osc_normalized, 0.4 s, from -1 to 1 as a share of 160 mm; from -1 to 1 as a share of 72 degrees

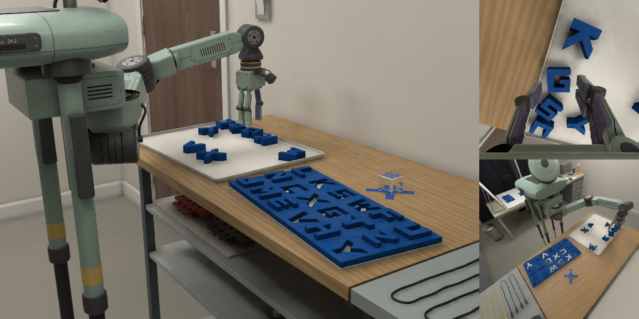R 757 257 67, 0 0 -100, -92 -39 0, 59. Base. Camera -225 -1324 517, 49 82 -30, 86 -52 -2

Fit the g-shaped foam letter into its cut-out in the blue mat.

[-0.001, 0.003, -0.183, 0.000, 0.000, 0.000, 0.01, 0.000, 0.000, 0.000]
